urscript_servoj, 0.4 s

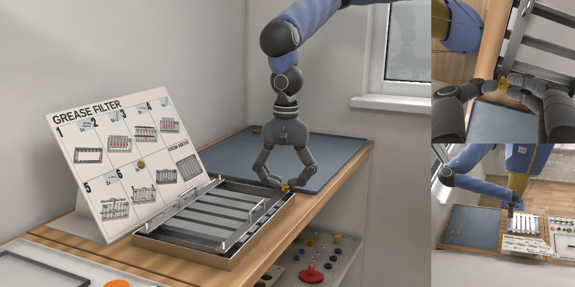R joints 87 28 -109 123 -75 -13 166, 549 -60 50, 0 0 -100, 95 32 0, 15, tips 0 -21 159, 15 16 161, -15 16 160. Torso joints 842. Base. Camera 56 973 488, 54 -80 -28, -83 -56 -1
servoj([1.5207, 0.4808, -1.9007, 2.1488, -1.3008, -0.2350, 2.8949])
rq_move(230)
set_thumb([0.000, -0.021, 0.159])
set_index([0.015, 0.016, 0.161])
set_middle([-0.015, 0.016, 0.160])
set_torso([0.842])
set_base([0.000, 0.000, 0.0000])

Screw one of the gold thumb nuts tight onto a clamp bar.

servoj([1.5577, 0.4710, -1.9433, 2.1556, -1.2606, -0.2220, 2.8773])
rq_move(254)
set_thumb([0.000, -0.020, 0.159])
set_index([0.015, 0.015, 0.161])
set_middle([-0.015, 0.015, 0.160])
set_torso([0.839])
set_base([0.000, 0.000, -0.0003])
